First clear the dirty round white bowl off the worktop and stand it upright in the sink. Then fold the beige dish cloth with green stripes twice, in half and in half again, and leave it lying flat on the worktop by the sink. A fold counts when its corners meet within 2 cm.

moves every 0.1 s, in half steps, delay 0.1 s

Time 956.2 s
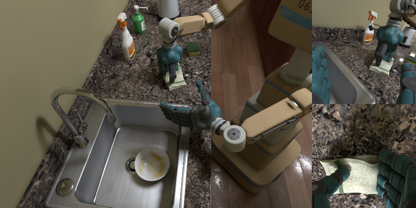C551 R503688457500600502485498599060t500456680i543541683m514541683r486541683l457541683e567639506 L515665392442511581578477558156t500597680i543407683m514407683r486407683l457407683e627628365

Rt500510499
R503500503t500506500i500496500m500496500r500496500l500496500
Rt500502500
Rt500500501
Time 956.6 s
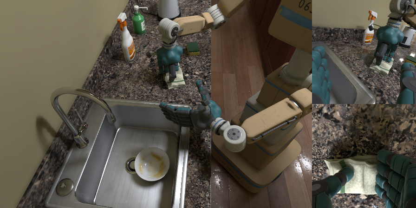C551 R503688457500600502485498599048t500464679i543538683m514538683r486538683l457538683e567639506 L515665392442511581578477558156t500597680i543407683m514407683r486407683l457407683e627628365

R504500501
Rt500498501
R503502500i500501500m500501500r500501500l500501500
Rt500497501i500499500m500499500r500499500l500499500
R503500500t500499501i500498500m500498500r500498500l500498500
Rt500501500i500499500m500499500r500499500l500499500
Rt500506499i500498500m500498500r500498500l500498500
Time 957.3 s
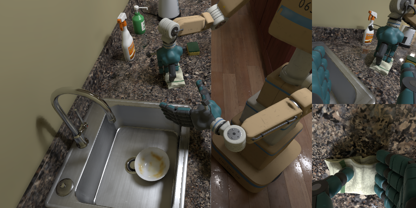C551 R503688457500600502485498599046t500464680i543536683m514536683r486536683l457536683e567639506 L515665392443511581578477558156t500597680i543407683m514407683r486407683l457407683e627628365

Rt500511498i500496500m500496500r500496500l500496500
R504500501t500512497i500495499m500495499r500495499l500495499
Rt500514497i500494499m500494499r500494499l500494499
Rt500512497i500494499m500494499r500494499l500494499
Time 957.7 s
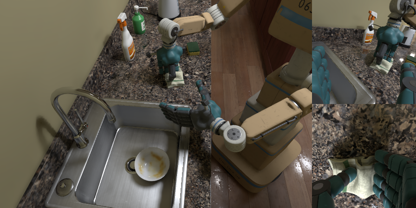C551 R503688457500600502485498599034t500472678i543532683m514532683r486532683l457532683e567639506 L515665392443511581578477558156t500597680i543407683m514407683r486407683l457407683e627628365

Ri500494499m500494499r500494499l500494499
R504500498t500505500i500496500m500496500r500496500l500496500
Rt500500501
R503500500t500497502i500499501m500499501r500499501l500499501
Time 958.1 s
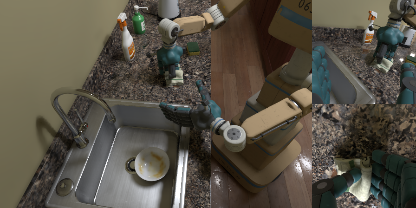C551 R503688457500600502485498599020t500481676i543527682m514527682r486527682l457527682e567639506 L515665392443511581578477558156t500597680i543407683m514407683r486407683l457407683e627628365

Rt500496502
Rt500496502
Rt500495503
Rt500493503i500499501m500499501r500499501l500499501
Rt500497502i500501501m500501501r500501501l500501501
Rt500501500i500499500m500499500r500499500l500499500
R503500500t500503500
Ri500498500m500498500r500498500l500498500
Rt500506498i500497499m500497499r500497499l500497499
Rt500509497i500496499m500496499r500496499l500496499
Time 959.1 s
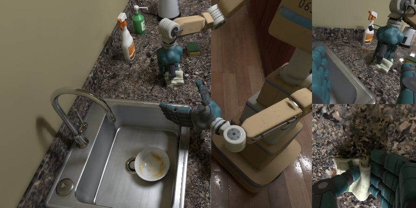C551 R503688457500600502485498599020t500479679i543525683m514525683r486525683l457525683e567639506 L515665392442511581578477558156t500597680i543407683m514407683r486407683l457407683e627628365

Rt500512496i500494499m500494499r500494499l500494499
Rt500512496i500494499m500494499r500494499l500494499
Rt500512495i500494498m500494498r500494498l500494498
Rt500511496i500494499m500494499r500494499l500494499
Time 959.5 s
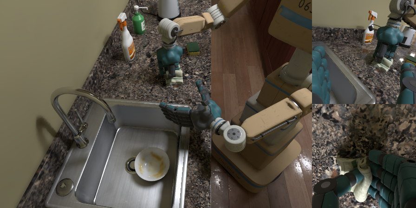C551 R503688457500600503485497599005t500488676i543519682m514519682r486519682l457519682e567639506 L515665392442511581578477558156t500597680i543407683m514407683r486407683l457407683e627628365

R504500498t500511496i500494499m500494499r500494499l500494499
hold
Ri500494499m500494499r500494499l500494499
Rt500512495
R503502500i500494498m500494498r500494498l500494498
Rt500513495i500494498m500494498r500494498l500494498
R504500498
Ri500494498m500494498r500494498l500494498
Rt500513494
Ri500493498m500493498r500493498
Rl500493498
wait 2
R504494501
R506486500
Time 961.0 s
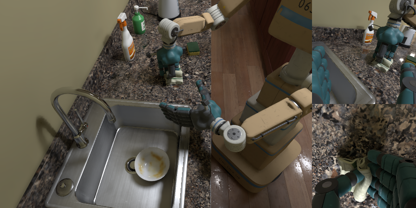C551 R503688457500600503485497599004t500488677i543518682m514518682r486518682l457518682e567639506 L515665392443511581578477558156t500597680i543407683m514407683r486407683l457407683e627628365

R503476500
R500466500
R501460499
R504458498
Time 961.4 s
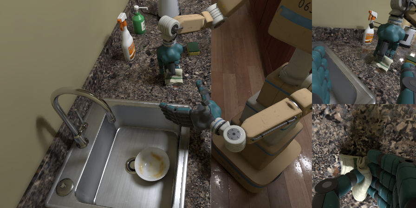C551 R503684457500600502485498599004t500488677i543518683m514518683r486518683l457518682e566638507 L515665392443511581578477558156t500597680i543407683m514407683r486407683l457407683e627629365

R503462500497502500500
R500466500494506500500
R494468495492508500500
R487470488487510499500
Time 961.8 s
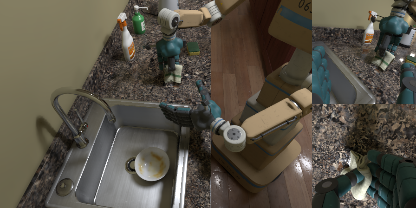C551 R503676457499600500487500599004t500488677i543518683m514518683r486518683l457518682e563635510 L515665392443511581578477558156t500597680i543407683m514407683r486407683l457407683e627629365

R482472481487512499500
R478472477487512499500t500514494
R475476471486512501500
R473478470486512501500
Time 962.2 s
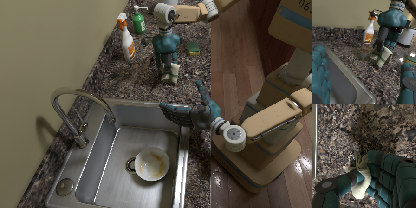C551 R498671453499600491495509600004t500488677i543517682m514518682r486518682l457517682e559631511 L515665392442511581578477558156t500597680i543407683m514407683r486407683l457407683e627629365

R473480470486512501500
R473484470486512501500
R476488473486512501500
R479488473486510501500
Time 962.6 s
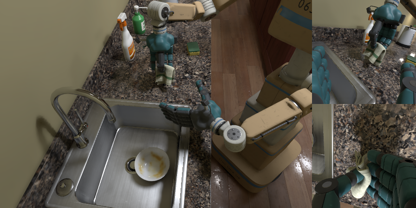C551 R492668447498598481504519598004t500488677i543517682m514517682r486517682l457517682e555627508 L515665392442511581578477558156t500597680i543407683m514407683r486407683l457407683e627629365

R481488474487510502500
R481490474489510503500
R481490474487510505500
R479488473487510505500
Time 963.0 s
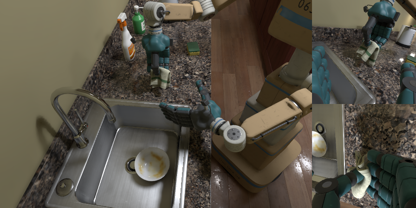C551 R486666440496596472512529595004t500488678i543517682m514517682r486517682l457517682e553626506 L515665392442511581578477558156t500597680i543407683m514407683r486407683l457407683e627629366

R478488474487510502500
R478490474487510502500
R478492474486510503500
R479492473487510505500
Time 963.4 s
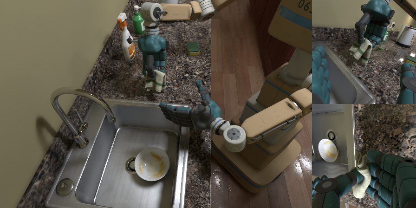C551 R481665435493593465518536592004t500488678i543517682m514517682r486517682l457517682e552625505 L515665391442511581578477558156t500597680i543407683m514407683r486407683l457407683e627629366

R479492473489510503500
R479492470489510503500
R481494474489508503500
R484494479489508503500
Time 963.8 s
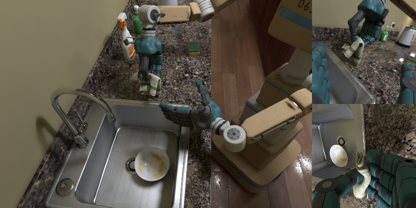C551 R475664428488590457523544587004t500488678i543517682m514517682r486517682l457517682e551625502 L515665392442511581578477558156t500597680i543407683m514407683r486407683l457407683e627629366

R487494485492506503500
R492496488494504503500
R498496493
hold
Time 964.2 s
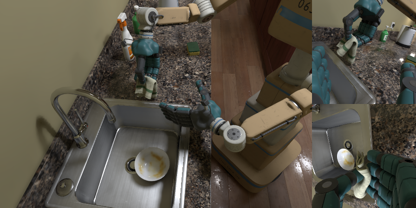C551 R471664425485587453526550583004t500487678i543517682m514517682r486517682l457517682e550625500 L515665392442511581578477558156t500597680i543407683m514407683r486407683l457407683e627629366

hold
hold
hold
R503496500
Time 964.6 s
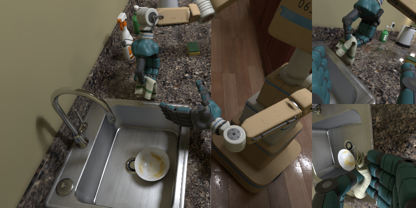C551 R471664424484587452526550583004t500487678i543517682m514517682r486517682l457517682e550625500 L515665392442511581578477558156t500597680i543407683m514407683r486407683l457407683e627629366

hold
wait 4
R504498501
R506502503
R507508504
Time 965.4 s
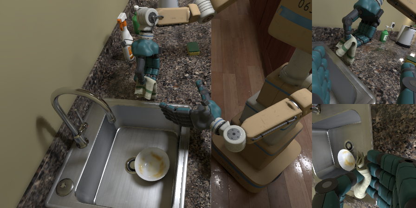C551 R471665424484587452526550583004t500487678i543517682m514517682r486517682l457517682e551625500 L515665391442511581578477558156t500597680i543407683m514407683r486407683l457407683e627629366

R506510505
R505510507
R506510508
R506510511
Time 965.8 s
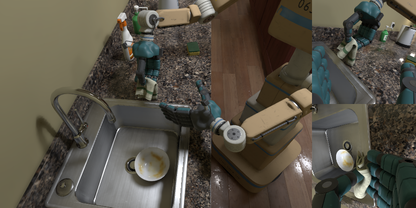C551 R472668426484587452526550583004t500487678i543517682m514517682r486517682l457517682e552626501 L515665392442511581578477558156t500597680i543407683m514407683r486407683l457407683e627629366

R506508514
R509508517
R512506517
R511506518
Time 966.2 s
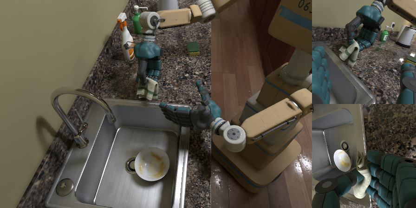C551 R473671429484587452526550583004t500487678i543517682m514517682r486517682l457517682e554627504 L515665392443511581578477558156t500597680i543407683m514407683r486407683l457407683e627629366

R509504517
R508502518
R509502519
R511502518
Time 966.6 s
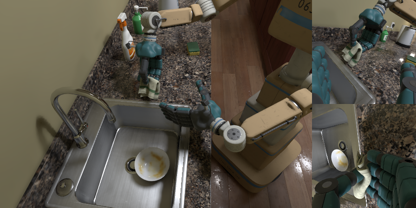C551 R474672433484587452526550583004t500487678i543517682m514517682r486517682l457517682e555628507 L515665392443511581578477558156t500597680i543407683m514407683r486407683l457407683e627629366

R511502518
R509504517
R508504518
R506504517
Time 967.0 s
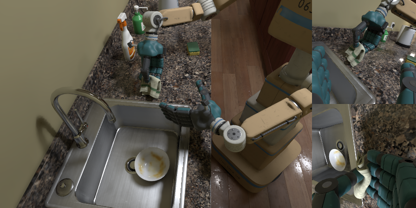C551 R476674437484587452526550583004t500487678i543517682m514517682r486517682l457517682e557628512 L515665392443511581578477558156t500597680i543407683m514407683r486407683l457407683e627629365

R506504517
R506504517
R508504518
R509504519
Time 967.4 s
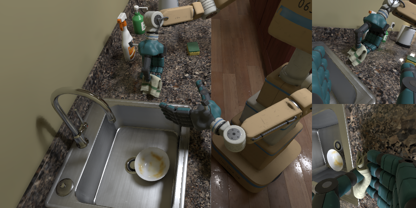C551 R476676440484586452526550583004t500487678i543517682m514517682r486517682l457517682e558628514 L515665392443511581578477558156t500597680i543407683m514407683r486407683l457407683e627629365

R509502519
R509502519
R509502519
R509504517
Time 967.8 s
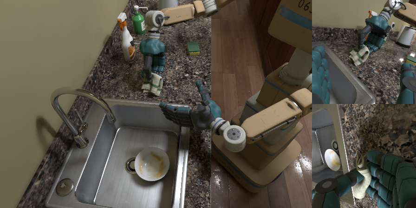C551 R478677445484587452526550583004t500487678i543517682m514517682r486517682l457517682e559628518 L515665392443511581578477558156t500597680i543407683m514407683r486407683l457407683e627629365

R509502517
R509504519
R509502519
R508502518
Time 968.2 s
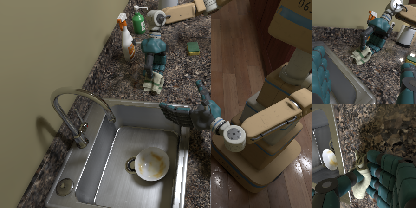C551 R479679449484587452526550583004t500487678i543517682m514517682r486517682l457517682e562627523 L515665392443511581578477558156t500597680i543407683m514407683r486407683l457407683e627629365

R508504518
R508504521
R506504520
R508502515
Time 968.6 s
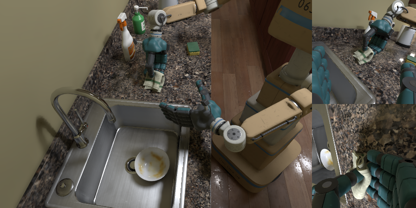C551 R480680453484586452526550583004t500487678i543517682m514517682r486517682l457517682e563627526 L515665392443511581578477558156t500597680i543407683m514407683r486407683l457407683e627629365

R509502511
R506500508
R505500507
hold
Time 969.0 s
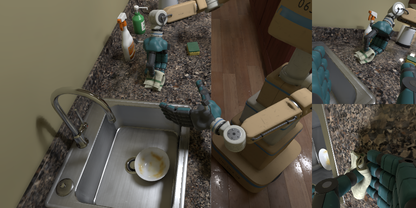C551 R481682455484586452526550582004t500487678i543517682m514517682r486517682l457517682e564627528 L515665392443511581578477558156t500597680i543407683m514407683r486407683l457407683e627629365

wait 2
R504496501
R506498505
R506500508
R507502510
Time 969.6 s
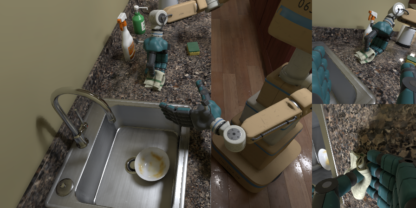C551 R481682456484587452526550583004t500487678i543517682m514517682r486517682l457517682e564627529 L515665392443511581578477558156t500597680i543407683m514407683r486407683l457407683e627629365

R507502510
R506502508
R506502508
R505502510
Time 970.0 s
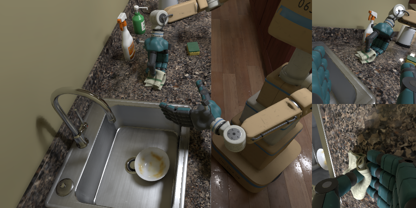C551 R482684458484587452526550583004t500487678i543517682m514517682r486517682l457517682e565627530 L515665392443511581578477558156t500597680i543407683m514407683r486407683l457407683e627629365

R505500510
R505500510
R505500510
R506500508
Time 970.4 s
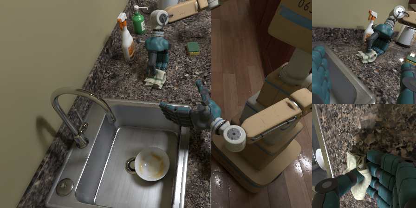C551 R482685460484586452526550583004t500487678i543517682m514517682r486517682l457517682e566626532 L515665392443511581578477558156t500597680i543407683m514407683r486407683l457407683e627629365

R506498508
R506498508
R506500508
R506500508
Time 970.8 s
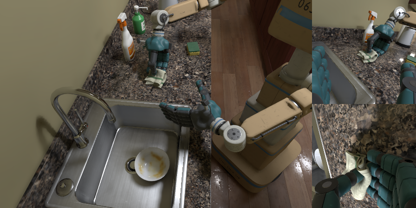C551 R483685462484586452526550583004t500487678i543517682m514517682r486517682l457517682e567626533 L515665392443511581578477558156t500597680i543407683m514407683r486407683l457407683e627629365

R506498511
R506498511
R506500511
R507502510
